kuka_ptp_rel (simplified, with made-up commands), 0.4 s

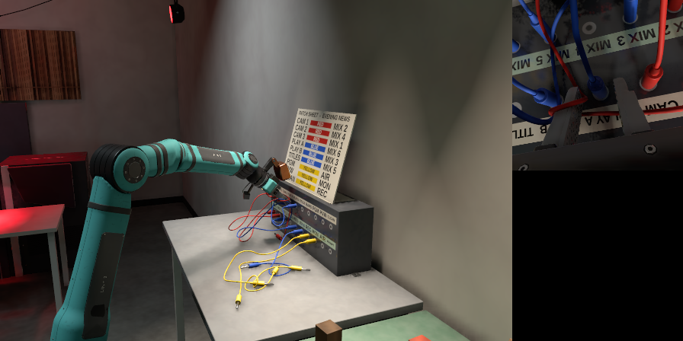R joints -46 15 88 -39 43 57, 737 564 165, 72 13 -68, -18 98 0, 34. Camera 386 -943 604, 15 97 -20, 99 -16 -1

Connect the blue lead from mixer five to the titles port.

PTP_REL {A1 -0.37, A2 -0.79, A3 0.27, A4 0.10, A5 0.62, A6 -0.05}
GRIP(33.6)
